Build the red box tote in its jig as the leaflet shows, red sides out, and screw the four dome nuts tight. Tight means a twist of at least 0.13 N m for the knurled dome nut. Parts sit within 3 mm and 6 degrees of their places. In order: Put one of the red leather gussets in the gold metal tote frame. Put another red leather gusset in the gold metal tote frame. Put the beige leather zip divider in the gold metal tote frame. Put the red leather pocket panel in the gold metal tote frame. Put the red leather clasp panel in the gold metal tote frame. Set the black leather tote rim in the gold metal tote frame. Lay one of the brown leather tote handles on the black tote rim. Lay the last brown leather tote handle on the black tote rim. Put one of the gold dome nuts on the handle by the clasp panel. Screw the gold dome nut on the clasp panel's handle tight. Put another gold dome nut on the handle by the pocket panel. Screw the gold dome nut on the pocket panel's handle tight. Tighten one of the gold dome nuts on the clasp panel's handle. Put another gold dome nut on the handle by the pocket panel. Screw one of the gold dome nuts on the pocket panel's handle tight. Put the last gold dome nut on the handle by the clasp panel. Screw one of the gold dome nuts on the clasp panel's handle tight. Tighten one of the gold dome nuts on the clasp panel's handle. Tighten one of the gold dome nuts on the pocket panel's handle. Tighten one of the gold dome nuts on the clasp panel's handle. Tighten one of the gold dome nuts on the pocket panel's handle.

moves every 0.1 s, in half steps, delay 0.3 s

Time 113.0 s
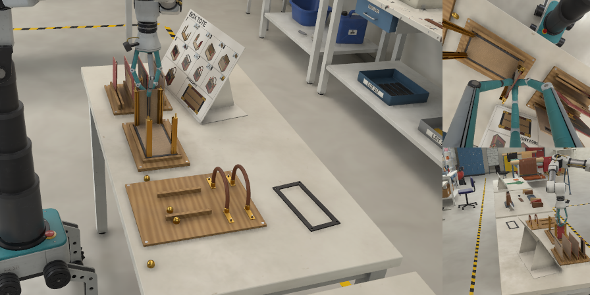C531 R451695640503600493471507595002t500486697i504499699m497498699e458581566

Rt500504498i493499495m507499495
Rt500495501i510509499m490509499
Rt500491502i516512501m484512501
Rt500490503
Rt500491503
Rt500492502i502502500
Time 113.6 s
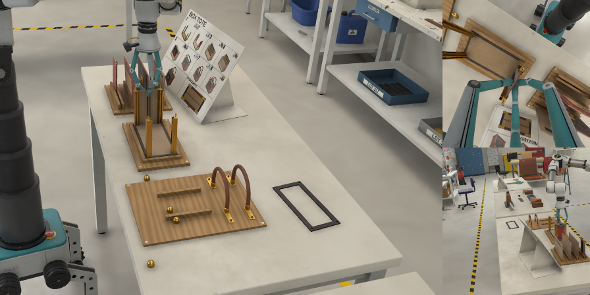C531 R451695640503600493471508595003t500486697i505501698m495501697e459581566

hold
Rt500494501
hold
hold
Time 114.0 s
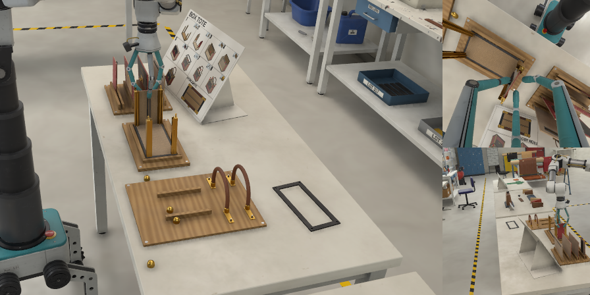C531 R451695640503600493471507595031t500478700i519511700m481511700e459581566

R498498500t500502500
Rt500504499
Rt500504499
hold
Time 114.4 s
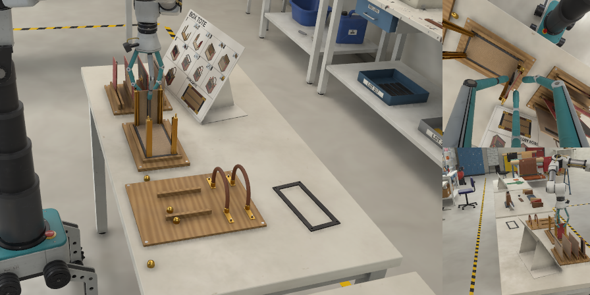C531 R451696640503600493471507595035t500473700i519511699m481511700e459581566

R496494500
R496488500
R496478502
R496470502
R496462502
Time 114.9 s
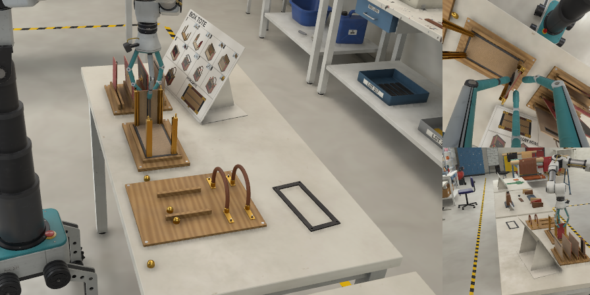C531 R451696640503600493471507595032t500477700i519511699m481511700e459581566

R496454502500498500500
R491448511500488500500
R485446519500476500500
R476454534500466500500
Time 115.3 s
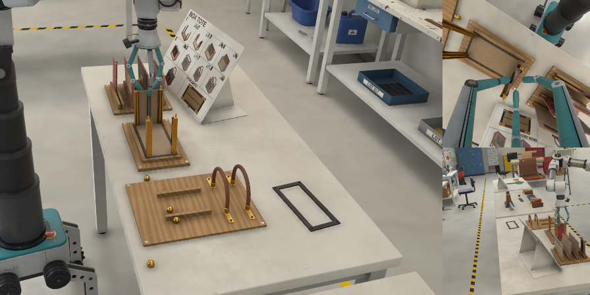C531 R451692640503600493471507595032t500477700i519511699m481511700e458580565

R469468546500462502500e502482534
R463482553500460502500
R464490557502460500500
R462494557502460500500
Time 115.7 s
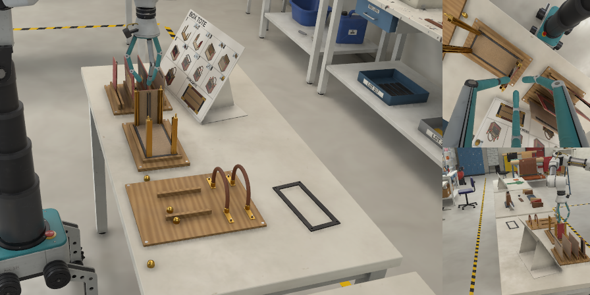C531 R450684642504600494461507592032t500477700i519511699m480511700e457576565

R460498557502460500500
R460498557500460502500
R460500559500460502500
R460498557502460500500
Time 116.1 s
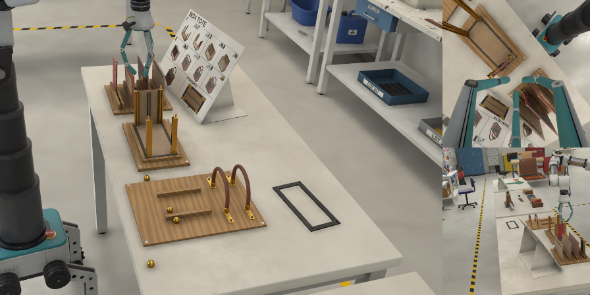C531 R445682650504600495442506581032t500477700i519511699m480511700e458574574

R458498557502460500500
R458498557502460500500
R460498557500460502500
R462500557500460502500e500504556
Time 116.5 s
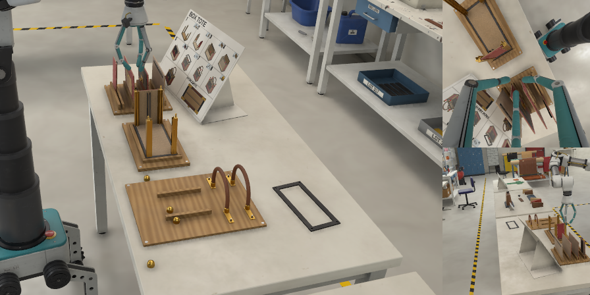C531 R439682659504600496425506566032t500477700i519511699m480511700e459575584

R462498557502460502500
R460498557502460500500
R460500557502460500500
R460500557500460500500
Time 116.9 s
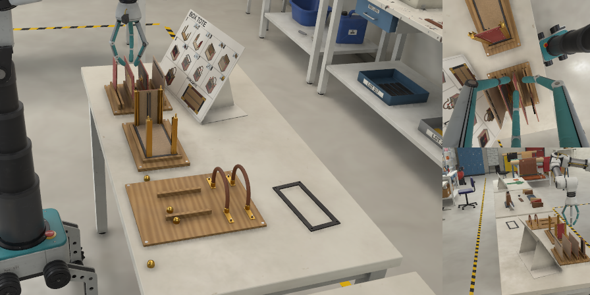C531 R434682668505600498412505547032t500477700i519511699m480511700e459576594

R460498557500460502500
R462498557500462502500
R460498557502462502500
R462498557502460500500
